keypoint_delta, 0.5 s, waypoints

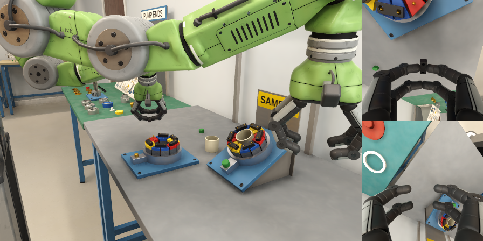R 210 182 398, 5 99 13, -93 1 36, 40, tips 18 -28 131, 18 28 131, -18 27 130, -18 -27 130. L -112 285 920, -2 92 38, -100 0 -6, 7, tips 19 12 131, 18 -11 131, -18 -6 130, -18 6 130. Base. Camera 1263, 0 31 95, 100 1 0

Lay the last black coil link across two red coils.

R500500500496500502505500498t500500500i500500500m500500500r500500500 L497498424556501500537501478t500496498i500506497m500505497r500495497 B500500500
